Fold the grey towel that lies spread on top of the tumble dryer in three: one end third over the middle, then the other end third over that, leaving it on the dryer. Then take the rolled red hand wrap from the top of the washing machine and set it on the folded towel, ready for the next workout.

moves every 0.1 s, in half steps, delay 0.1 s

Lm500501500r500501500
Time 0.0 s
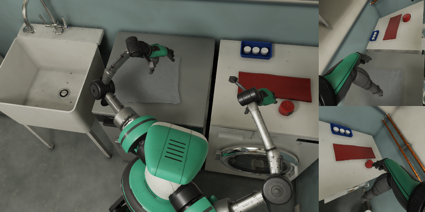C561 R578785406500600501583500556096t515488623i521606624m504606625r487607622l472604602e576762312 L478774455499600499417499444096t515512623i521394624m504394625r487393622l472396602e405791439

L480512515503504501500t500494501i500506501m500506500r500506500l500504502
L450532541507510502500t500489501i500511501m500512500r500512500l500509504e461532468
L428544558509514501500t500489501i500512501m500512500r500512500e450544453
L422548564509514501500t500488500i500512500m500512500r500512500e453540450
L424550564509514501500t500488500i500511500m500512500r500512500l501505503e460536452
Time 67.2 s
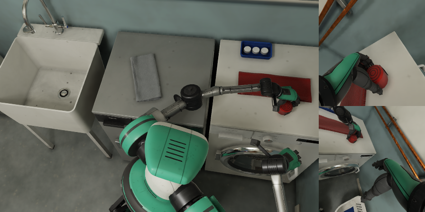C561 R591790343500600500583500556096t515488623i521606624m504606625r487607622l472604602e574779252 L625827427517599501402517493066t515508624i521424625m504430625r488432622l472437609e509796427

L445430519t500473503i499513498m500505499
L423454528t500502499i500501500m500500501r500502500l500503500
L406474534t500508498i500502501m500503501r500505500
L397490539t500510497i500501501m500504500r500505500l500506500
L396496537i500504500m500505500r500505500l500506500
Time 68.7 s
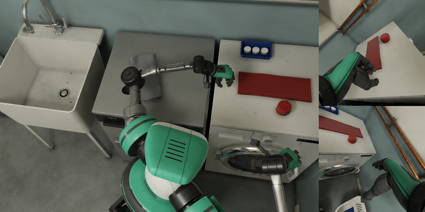C561 R590790343500600500583500556096t515488623i521606624m504606625r487607622l472604602e574779252 L548816453517598501402517492015t515478624i521447626m504449625r488449622l472447609e435795453

L396500537t500492500
L396500537t500492500
L396500537500502500500t500493500
L394500537t499493500
L394500537t499493500
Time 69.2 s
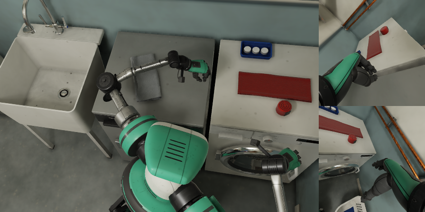C561 R590790343500600500583500556096t515488623i521606624m504606625r487607622l472604602e574780252 L520816463518598501402518493002t515467624i521450626m504450625r488449622l472447609e408789441

L396500537t500494500e431484442
L396500537t500494500e440494443
L396500537t500494500
L396500537t501490497i500505498m500502499
L396500537t502485494i499509496m500504498
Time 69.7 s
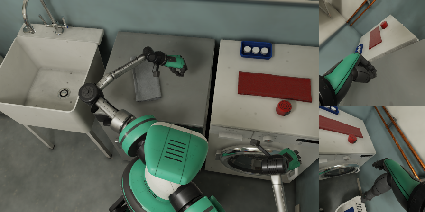C561 R590790343500600500583500556096t515488623i521606624m504606625r487607622l472604602e574779252 L493816472518598501402518493000t515459625i521449626m504450625r488449622l472447609e392786425

L396500537501500502500t501490496i499506497m500503498
L396500537t501496498i499504498m500501499
L396502537t501498499i500503499
L398506536
L410516533i500503499
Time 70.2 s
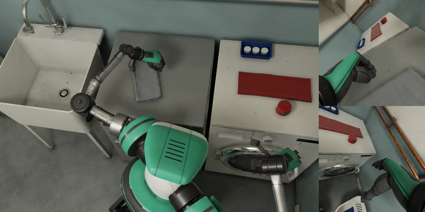C561 R590790343500600500583500556096t515488623i521606624m504606625r487607622l472604602e574779252 L465817482518598502402518493000t515459624i521449626m504451625r488449622l472447609e386788415

L427530527t501497499
L449546518
L472556511
L487550506
L494538502
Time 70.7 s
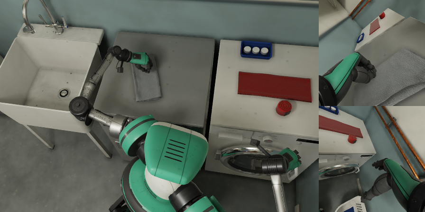C561 R590790343500600500583500556096t515488623i521606624m504606625r487607622l472604602e574779252 L453829486518598501402518493000t515459624i521449625m504451624r488449622l472447609e384790412

L500520500
hold
hold
hold
L513464494t500501500i500499500m500496501r499497501l499497501
L528430489t500520503i501479504m499482504r499482504l497485503
